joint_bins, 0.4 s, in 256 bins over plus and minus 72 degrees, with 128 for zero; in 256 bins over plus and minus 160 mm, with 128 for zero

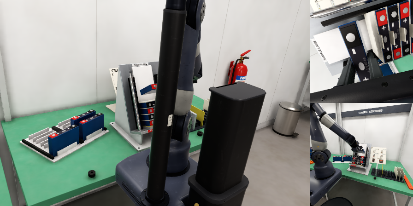R joints 58 3 126 75 46 -22, 366 -194 302, 81 1 -58, -58 0 -81, 27. Torso joints 506. Base. Camera -506 548 704, 71 -58 -40, -60 -80 8

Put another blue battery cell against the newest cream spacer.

128 130 130 133 123 122 1 128 128 128 128
